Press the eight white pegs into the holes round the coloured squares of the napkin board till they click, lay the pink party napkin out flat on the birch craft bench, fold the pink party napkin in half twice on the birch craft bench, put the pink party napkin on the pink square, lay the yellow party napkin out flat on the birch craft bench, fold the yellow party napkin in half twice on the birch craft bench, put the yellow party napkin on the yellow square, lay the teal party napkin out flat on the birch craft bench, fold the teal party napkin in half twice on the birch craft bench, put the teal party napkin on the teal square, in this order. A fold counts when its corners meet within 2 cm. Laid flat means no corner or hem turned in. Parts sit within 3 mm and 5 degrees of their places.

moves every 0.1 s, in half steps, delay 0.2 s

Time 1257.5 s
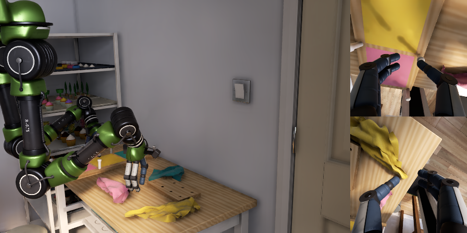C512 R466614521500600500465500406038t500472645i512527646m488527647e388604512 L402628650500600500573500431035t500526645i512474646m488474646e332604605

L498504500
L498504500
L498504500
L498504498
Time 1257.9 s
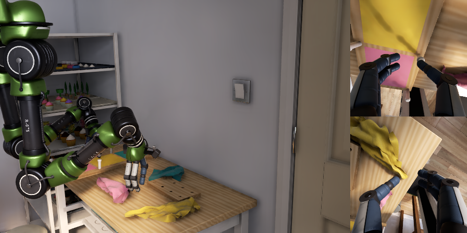C512 R466614521500600500465500406038t500472645i512527646m488527647e388604512 L402629650500600500572500431035t500526645i512474646m488474646e332604605

L498504498
hold
L498504500
Lt500501501
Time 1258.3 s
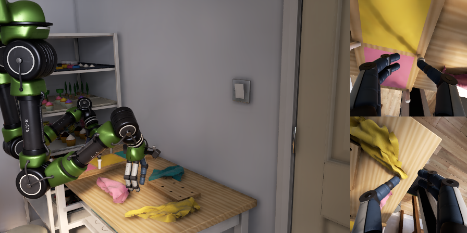C512 R466614521500600500465500406038t500472645i512527646m488527647e388604512 L402630650500600500573500431035t500526645i512474646m488474646e332604605

L498504502
L498500500
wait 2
L498500500t500502501
hold
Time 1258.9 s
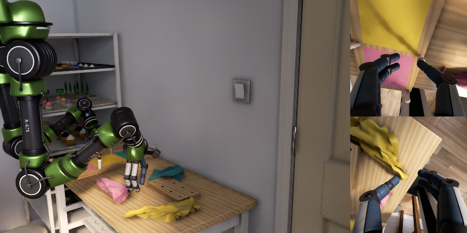C512 R466614521500600500465500406038t500472645i512527646m488527647e388604512 L402630650500600500572500431035t500526645i512474646m488474646e332604605

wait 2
L498502498
hold
L497502495
L495504495
L495504495
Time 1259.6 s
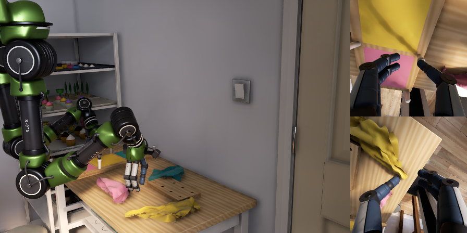C512 R466614521500600500465500406038t500472645i512527646m488527647e388604512 L402630650500600500572500431036t500527646i512474646m488474646e332604604

L495504495
L497504495
L497504495t500502500
L496506497
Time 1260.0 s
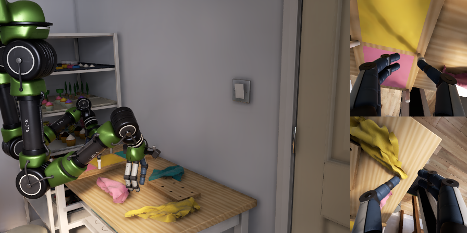C512 R466614521500600500465500406038t500472645i512527646m488527647e388604512 L401630649500600500573500431036t500527646i512474646m488474646e331604604

L496506497
L496508497t500501500
hold
L498508500
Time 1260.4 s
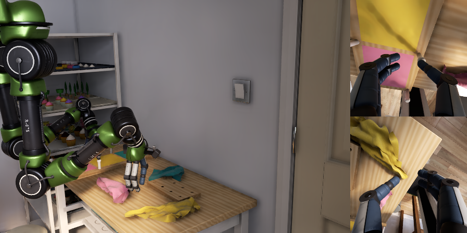C512 R466614521500600500465500406038t500472645i512527646m488527647e388604512 L401630648500600500573500431036t500528645i512474646m488474646e331604603

L498510500
hold
L498510500t500501501
L498512500
Lt500502502
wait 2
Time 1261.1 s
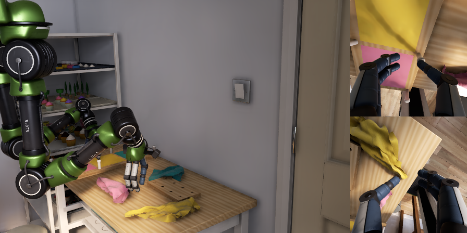C512 R466614521500600500465500406038t500472645i512527646m488527647e388604512 L401631648501600500572499431035t500526645i512474646m488474646e330604603

hold
L498492500t500509502i500495500m500494500
L501474496t500520501i500486500m500486500
L514456480502502502500t500531499i500479500m500478500
L530446463502504502500t500528498i500474500m500474500
L544450443500508502500t500522499i500474500m500474500
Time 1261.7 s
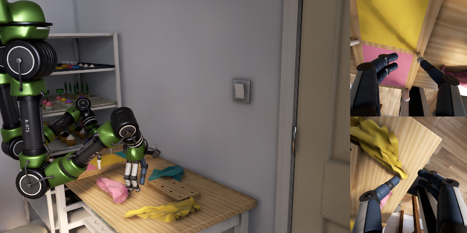C512 R466614521500600500465500406038t500472645i512527646m488527647e388604512 L401629648500600500573500431054t500538647i512467647m488467646e331604604

L554458433500508500500t500511500
L559464430500510500500
L559468430500510500500
L558474426500510500500
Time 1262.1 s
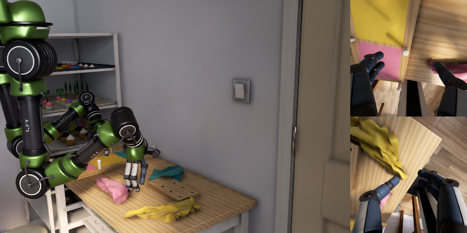C512 R466614521500600500465500406038t500472645i512527646m488527647e388604512 L409621639499600500570501428108t500564645i512439647m488439647e335603606

L554480421498508500500
L551488418498508500500
L549490418498510500500
L549492418500510500500
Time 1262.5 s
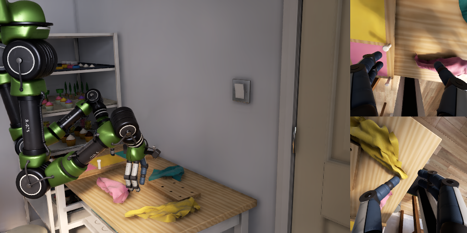C512 R467614521500600500465500406038t500472645i512527646m488527647e388604512 L419617627499600501566501425110t500564646i512437647m488437647e340603606

L549492416500510500500
L551492416498510500500
L549494418498510500500
L543494429498508498500
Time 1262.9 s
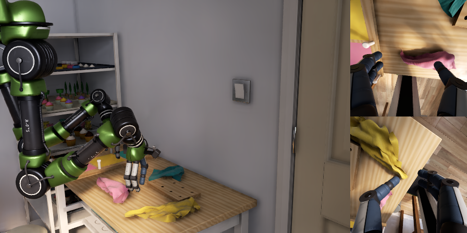C512 R466614521500600500465500406038t500472645i512527646m488527647e388604512 L428615613498600501561502421110t500564646i512437647m488437647e345602605

L531494445498506498500
L519496467
hold
L501498494
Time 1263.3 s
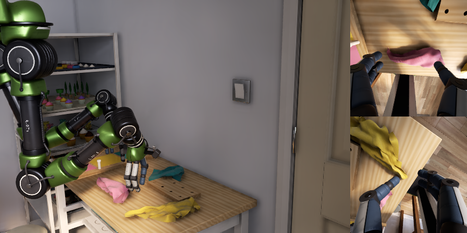C512 R467614521500600500465500406038t500472645i512527646m488527647e388604512 L435615601498600500558501418110t500564646i512437647m488437647e351601604

hold
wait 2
L488508510t500492500i500508500m500508500
L478520518500496500500t500488500i500512500m500512500
L466532528500494500500t500488500m500512500
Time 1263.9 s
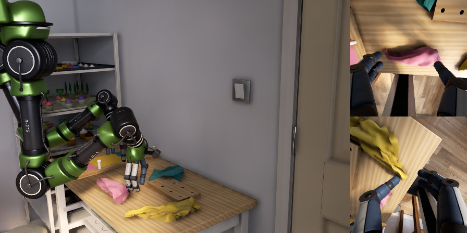C512 R467614521500600500465500406038t500472645i512527646m488527647e388604512 L436614600499600500557501418110t500564646i512437647m488437647e352600603

L457542534500492500500t500489500i500511500m500512500
L449546539500492498500t500488500i500512500m500512500
L447548540500490498500t500488500i500512500m500512500
L447548540500490498500t500488500i500512500m500512500
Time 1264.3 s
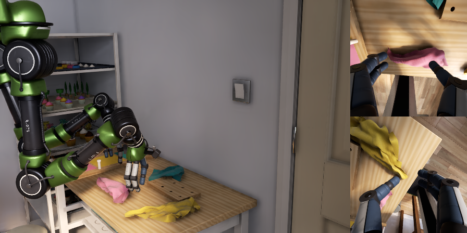C512 R467614521500600500465500406038t500472645i512527646m488527647e388604512 L432619604499600500559501420085t500551646i512449647m488450647e346602603

L449548541502490498500t500488500i500512500m500512500
L452554537502492500500t500488500i500512500m500512500
L457560532500494500500t500496499i500503499m500503499
L467568524500496500500t500485496i500512498m500512498
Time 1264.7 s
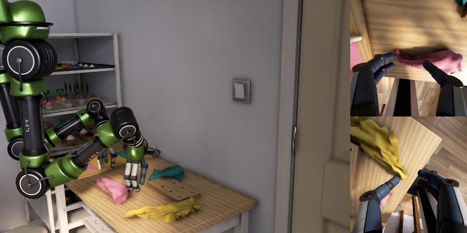C512 R466614521500600500465500406038t500472645i512527646m488527647e388604512 L423627611500600500564500423056t500537646i512463647m488464647e335603602

L478572518t500497500i500502500m500502500
L486564511t500485496i500512498m500512498
L488550508t500503502i500500501m500499501
L493530505
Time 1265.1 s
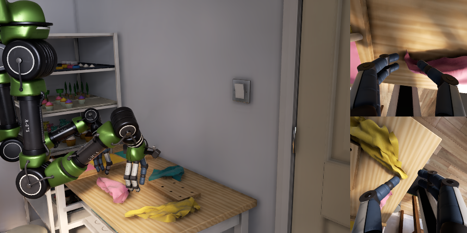C512 R466614521500600500465500406038t500472645i512527646m488527647e388604512 L417638615500600500566500425034t500525644i512473646m488474646e328604600

L496514501i500496501
hold
hold
Lt500501500
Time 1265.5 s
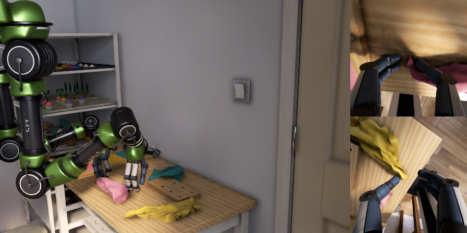C512 R467614521500600500465500406038t500472645i512527646m488527647e388604512 L416645617500600500566500425035t500527645i512474646m488474646e325604599

hold
L498500500
L498502500
L498504498
L500506498
hold
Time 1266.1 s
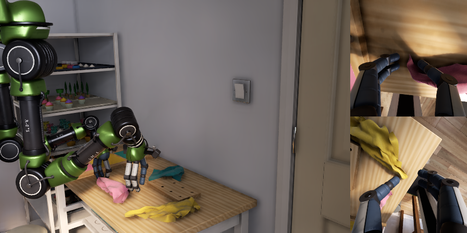C512 R466614521500600500465500406038t500472645i512527646m488527647e388604512 L416645617500600500566500425038t500528646i512473646m488473647e325604599

L500502498
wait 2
L498500500
hold
Lt500496500i500504500m500504500
Lt500495500i500505500m500505500
hold
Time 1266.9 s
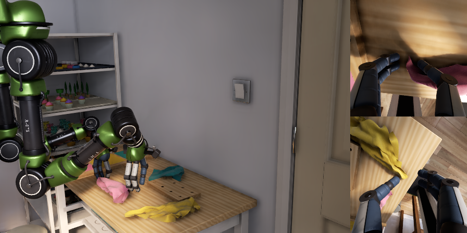C512 R467614521500600500465500406038t500472645i512527646m488527647e388604512 L416646616500600500566500425037t500528645i512473646m488473647e325604599

L498502500t500495500i500505500m500505500
Lt500495500i500505500m500505500
Lt500495500m500505500
Lt500495500i500505500m500505500
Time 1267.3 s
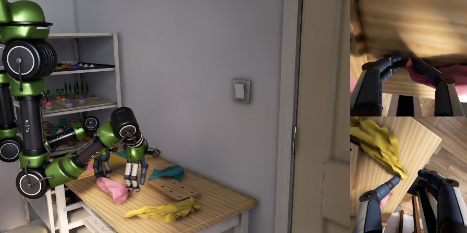C512 R467614521500600500465500406038t500472645i512527646m488527647e388604512 L417646616500600500566500425027t500523645i512479646m488479647e325604599

L496500499t500495500i500505500m500505500
Lt500495500m500505500
Lt500495500i500505500m500505500
Lt500495500i500505500m500505500
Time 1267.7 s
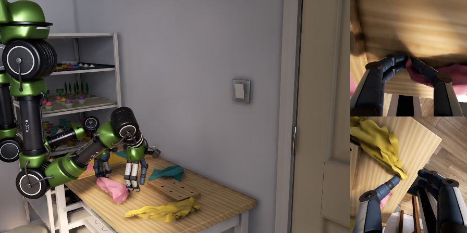C512 R467614521500600500465500406038t500472645i512527646m488527647e388604512 L417646616500600500566500425016t500518646i512484646m488485647e325604599

Lt500495500i500505500m500505500
Lt500495500i500505500m500505500
Lt500495500i500505500m500505500
Lt500495500i500505500m500505500
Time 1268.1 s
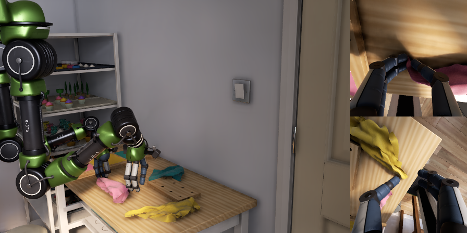C512 R467614521500600500465500406038t500472645i512527646m488527647e388604512 L416646616500600500566500425005t500512646i512489647m488490647e325604599

Lt500495500i500505500m500505500
Lt500495500i500505500m500506500
Lt500494500i500505500
L498502502t500493499i500505499m500505499
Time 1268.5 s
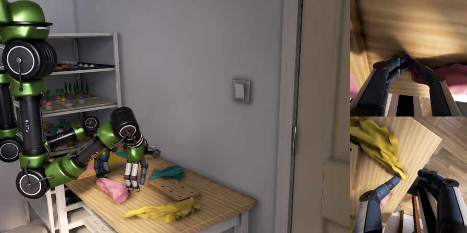C512 R467614521500600500465500406038t500472645i512527646m488527647e388604512 L416646616500600500566500425000t500508646i512494647m488494647e325604599

Lt500489495i500507497m500509496
Lt500477487i500518491m500520490
Lt500467477i500526485m500529483
Lt500465475i500527483m500531481
L498502500t500466476i500526484
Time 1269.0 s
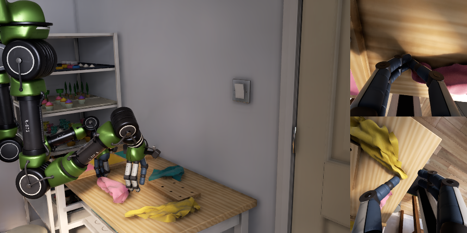C512 R466614521500600500465500406038t500472645i512527646m488527647e388604512 L416646616500600500566500425000t500506646i512498647m488495648e325604599

Li500524485
hold
L498500498
hold
hold
L498500500
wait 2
L499482496
L502464492
L505438485500498500500t500468477
L509424477
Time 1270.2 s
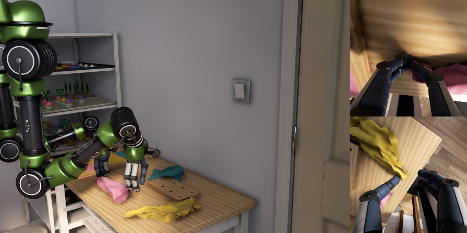C512 R467614521500600500465500406038t500472645i512527646m488527647e388604512 L416645616500600500566500425000t500505645i512500646m488496648e325604599

L514416468500496500500
L520418463500494500500
L520420459500494500500
L522422460500494500500
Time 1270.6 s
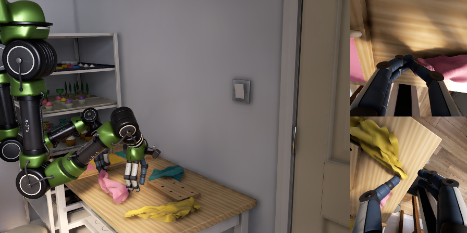C512 R466614521500600500465500406038t500472645i512527646m488527647e388604512 L418634613500600500567500426000t500505645i512500646m488496648e328604600

L520432463
L516448471498496500500m500529482
L508468481
hold
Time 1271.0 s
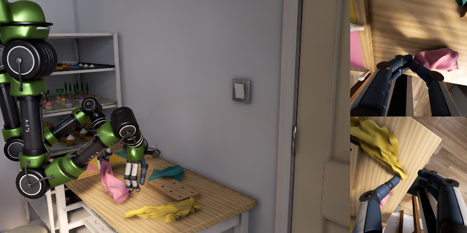C512 R467614521500600500465500406038t500472645i512527646m488527647e388604512 L422621606500600501569500428000t500505645i512500646m488496648e334604601

hold
hold
hold
hold
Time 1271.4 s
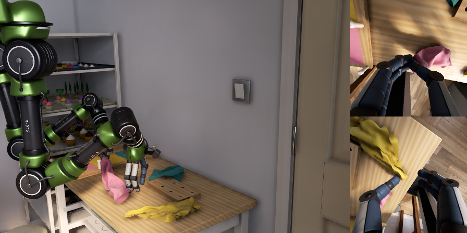C512 R466614521500600500465500406038t500472645i512527646m488527647e388604512 L423617604500600500570500429000t500505645i512500646m488496648e337603602

hold
L498500502
hold
hold
L498500500
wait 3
L498496500
R498500500e496492501 L498492500e502492500
Re492486500 L498486500e500486500
Re487480502 L498482500e500480500
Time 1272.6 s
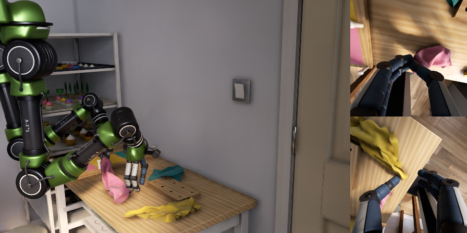C512 R467614521500600500465500406038t500472645i512527646m488527647e388604512 L423617604500600500570500429000t500505645i512500646m488496648e337603602

Re485476501 L498478500e500478500
Re484472501 L498474500e500474500
Re481468502 L498468500e500468500
R498500500e481462502 L498464500e500464500
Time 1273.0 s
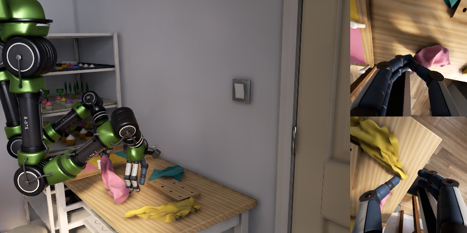C512 R467614521500600500465500406038t500472645i512527646m488527647e386601512 L423615604500600500570500429000t500505645i512500646m488496648e337601602

Re479458502 L498460500e500460500
Re479456502 L498456500e500458500
Re479452502 L498454500e500454500
Re479448502 L498450500e500452500
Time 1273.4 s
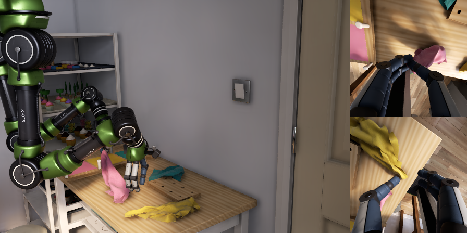C512 R467614521500600500465500406038t500472645i512527646m488527647e383595512 L423609604500600500570500429000t500505645i512500646m488496648e337595602

Re479446502 L498448500e500448500
Re481444502 L498446500e500446500
Re481442502 L498444500e502446500
Re483442503 L498442500e502446500
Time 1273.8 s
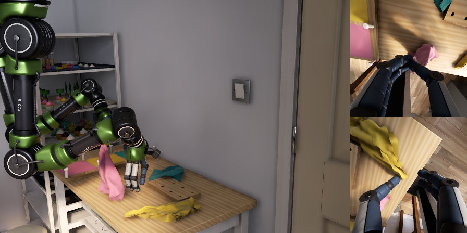C512 R467614521499600500465500406038t500472645i512527646m488527647e380587513 L423601604500600500570500429000t500505645i512500646m488496648e337587602

Re485444501 L498440500e502446500
Re487444502 L498440500e504446501
Re489444502 L498440500e504446501
Re490444500 L498440500e504446501
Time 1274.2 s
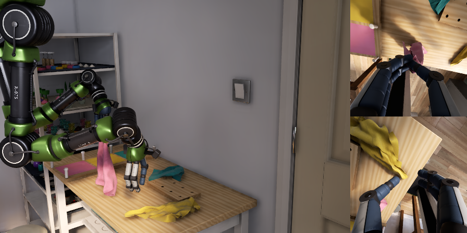C512 R467614521499600500465500406038t500472645i512527646m488527647e377577513 L423591604500600500570500429000t500505645i512500646m488496648e337578602

Re492444500 L498440500e504446501
Re494444501 L498442500e502446500
Re496444501 L498444500e500446500
Re496444499 L498446500e500446500
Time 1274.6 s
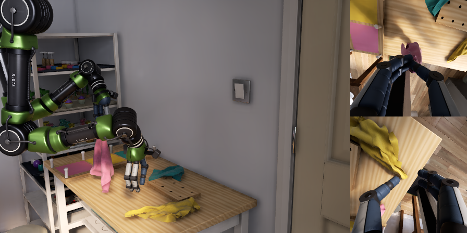C512 R467614521499600500465500406038t500472645i512527646m488527647e375568513 L423581604500600500570500429000t500505645i512500646m488496648e338569602

Re498446500 L498448500e500446500
Re500446500 L496450499e498446500
Re500446500 L496452499e496446499
Re502446500 L498454500e496446499
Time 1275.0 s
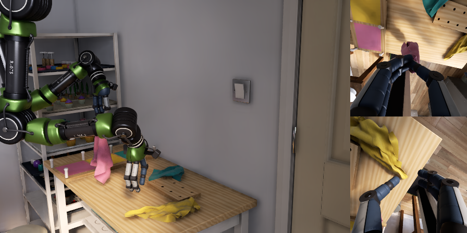C512 R467615521500600500465500406038t500472645i512527646m488527647e375558513 L423572604500600500570500429000t500505645i512500646m488496648e338560602

Re504450499 L498458500e496450499
Re504458499 L498462500e498458500
Re504466499 L496466499e500464500
R498496500e502472500 L496470499e500470500
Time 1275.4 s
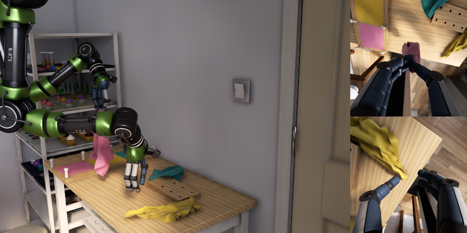C512 R467614521500600500465500406038t500472645i512527646m488527647e375550513 L423565604500600500570500429000t500505645i512500646m488496648e337551602

Re502476500 L498474500e502476500
L498478500e502480500
L498482500e502484500
hold
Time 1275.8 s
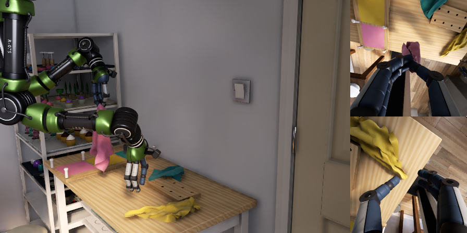C512 R467614521500600500465500406038t500472645i512527646m488527647e376544513 L423560604500600500570500429000t500505645i512500646m488496648e337545602

hold
hold
hold
hold
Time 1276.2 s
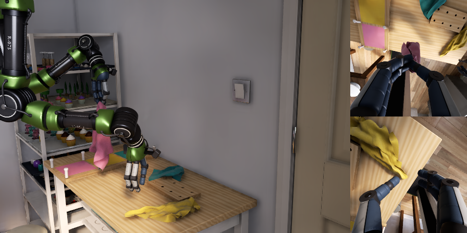C512 R467614521500600500465500406038t500472645i512527646m488527647e376542513 L423558604500600500570500429000t500505645i512500646m488496648e337543602

hold
hold
hold
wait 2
R492496509505502503500t500491500i500509500m500509500
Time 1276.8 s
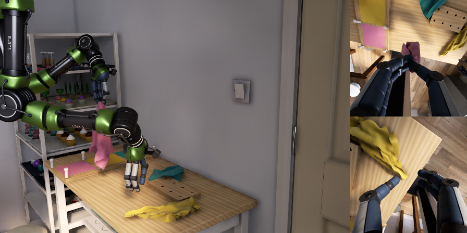C512 R467614521500600500465500406038t500472645i512527646m488527647e376542513 L423558604500600500570500429000t500505645i512500646m488496648e337543602

R486494520513502509500t500483500i500517500m500517500
R481492533520504512500t500475500i500524500m500524500
R477490542525506517500t500476500i500524500m500524500
R474488548529506518500
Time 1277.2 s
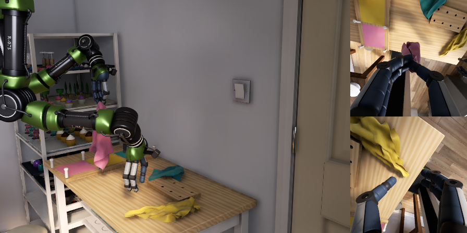C512 R465614523497600504464502407059t500461646i512537646m488537647e376542513 L423558604500600500570500429000t500505645i512500646m488496648e337543602

R474488550531506520500
R472488549531506520500
R472490548531506520500
R472490549531506520500
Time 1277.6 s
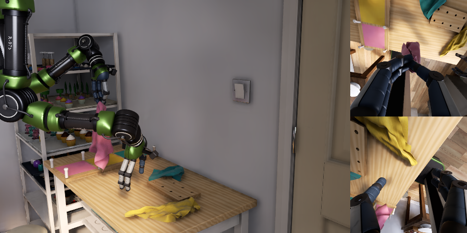C512 R461612532487597520460513409098t500442646i512557647m488557647e377543513 L423558604500600500570500429000t500505645i512500646m488496648e337543602

R474490548531508518500m500501500
R476490548531508520500
R475492546531508520500
R475492546531506520500
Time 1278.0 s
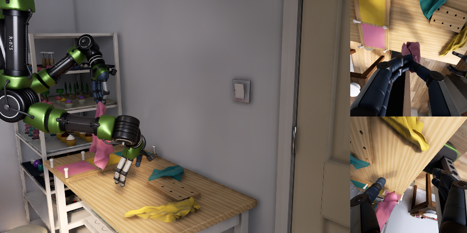C512 R456611540477590537454524414099t500441646i512557646m488558647e378543513 L423558604500600500570500429000t500505645i512500646m488496648e337543602

R474492548531506518500
R474490548531506518500
R472492549531506520500
R472492549531508520500
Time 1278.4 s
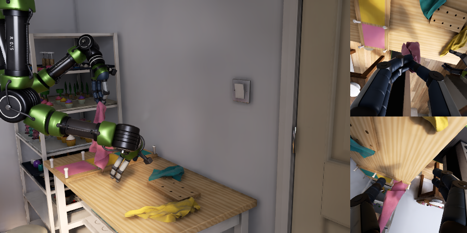C512 R452609549468579553448532421099t500441646i512557646m488558647e379543513 L423558604500600500570500429000t500505645i512500646m488496648e337543602

R472494549531508520500
R477494542527506516500
R481496533522504513500
R488496520
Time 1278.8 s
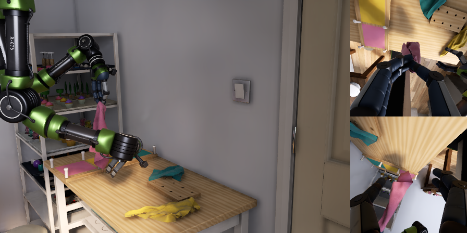C512 R448608557462564567441539429099t500441646i512557646m488558647e380543512 L423558604500600500570500429000t500505645i512500646m488496648e337543602

R494498509
hold
hold
L496498499503504496500
